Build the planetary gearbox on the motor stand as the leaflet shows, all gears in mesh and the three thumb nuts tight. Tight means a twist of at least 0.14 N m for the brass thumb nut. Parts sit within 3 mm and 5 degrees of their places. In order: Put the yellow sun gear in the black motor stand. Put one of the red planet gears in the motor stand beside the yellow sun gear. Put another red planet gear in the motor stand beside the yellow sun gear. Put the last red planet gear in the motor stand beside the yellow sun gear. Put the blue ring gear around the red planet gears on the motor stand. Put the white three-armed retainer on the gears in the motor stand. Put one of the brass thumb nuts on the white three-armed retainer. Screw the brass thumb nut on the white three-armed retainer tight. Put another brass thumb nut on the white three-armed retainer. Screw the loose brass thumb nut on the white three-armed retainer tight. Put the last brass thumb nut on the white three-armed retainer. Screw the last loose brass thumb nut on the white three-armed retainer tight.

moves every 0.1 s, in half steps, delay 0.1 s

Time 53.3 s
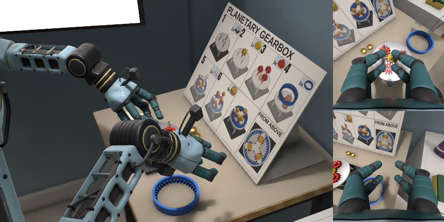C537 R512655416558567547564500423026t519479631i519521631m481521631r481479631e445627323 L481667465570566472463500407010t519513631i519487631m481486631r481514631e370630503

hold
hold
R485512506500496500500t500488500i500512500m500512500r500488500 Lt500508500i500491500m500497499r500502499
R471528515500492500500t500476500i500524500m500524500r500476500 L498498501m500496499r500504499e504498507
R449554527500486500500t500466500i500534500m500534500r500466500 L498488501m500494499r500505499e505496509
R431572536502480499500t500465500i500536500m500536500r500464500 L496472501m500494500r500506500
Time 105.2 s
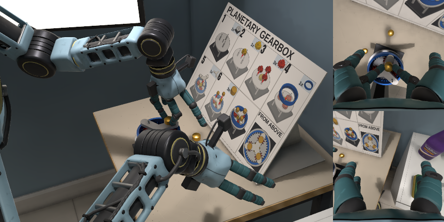C537 R523651402557568546563500423112t519426627i519575627m481574627r481426627e449617313 L495664466512599510564500423112t519587619i519442630m481485630r481516630e416625483

hold
hold
hold
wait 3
L499500498502532499500
L502500493502566499500e501490527
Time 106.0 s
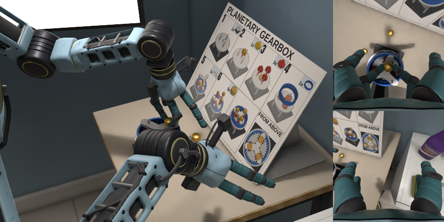C537 R523651401557568546563500423112t519426627i519575627m481574627r481426627e449617313 L495664466512599510564500423112t519587619i519442630m481485630r481516630e416625483

L503500489502606499500
L502500485500632500500
L499500482500648500500
L495500481500654500500
L490500480500656500500e510470543
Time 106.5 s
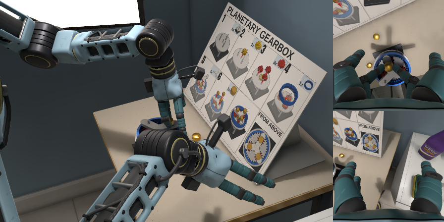C537 R523651401557568546563500423112t519426627i519575627m481574627r481426627e449617313 L496664463516599500491501400112t519587619i519442630m481485630r481516630e417623489

L487500483498658501500
L484500486498658501500
L480498489498658501500
L477498494498658501500
L477500498498658501500
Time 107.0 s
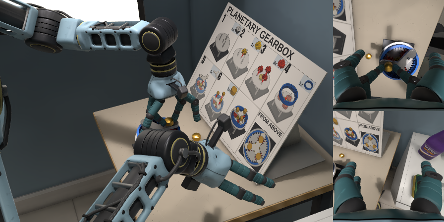C537 R523651401557568546563500423112t519426627i519575627m481574627r481426627e449618313 L493664460507599486408501461112t519587619i519442630m481485630r481515630e419617496

L478500502498658501500
L477498507500658500500
L480498512500658500500
L482498516500658500500
L485500519501656502500
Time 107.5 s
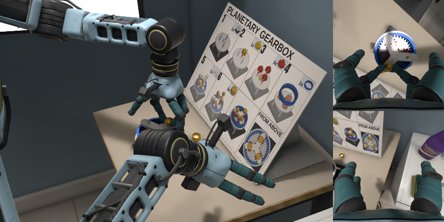C537 R523651401557568546563500423112t519426627i519575627m481574627r481426627e449618313 L489664460491599488423501564112t519587619i519442630m481485630r481515630e423611498

L489500520501658502500
L494500523501658502500e521464502
L498500521500658500500e519464507
L502500522500658500500
L506500521502658499500
